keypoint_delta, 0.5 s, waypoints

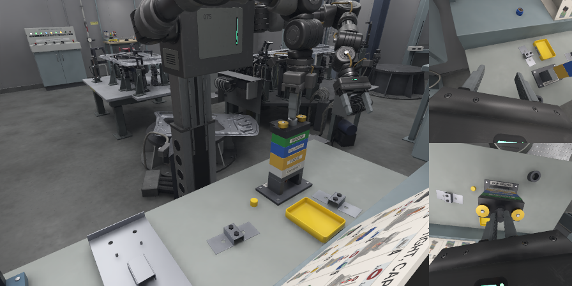R 223 259 703, 0 100 0, 56 0 83, 15. L 498 310 854, 9 70 -71, -99 0 -13, 66. Base. Camera 528, -1 45 89, 100 2 0

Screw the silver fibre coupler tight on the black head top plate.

R500501500494500492506500510 L500500500500500500500500499 B500500500
